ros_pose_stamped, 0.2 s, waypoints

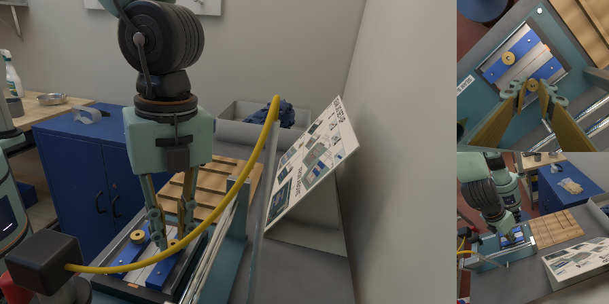R 714 -38 78, 0 -1 -100, 75 66 -1, 25. Camera 899 -373 439, -23 87 -44, 96 28 5
pose: {position: {x: 0.7139, y: -0.0381, z: 0.0783}, orientation: {x: 0.412, y: 0.911, z: -0.003, w: 0.001}}
gripper: {position: 0.0248}

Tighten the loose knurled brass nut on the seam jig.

pose: {position: {x: 0.7150, y: -0.0381, z: 0.0783}, orientation: {x: 0.561, y: 0.828, z: 0.001, w: 0.000}}
gripper: {position: 0.0000}
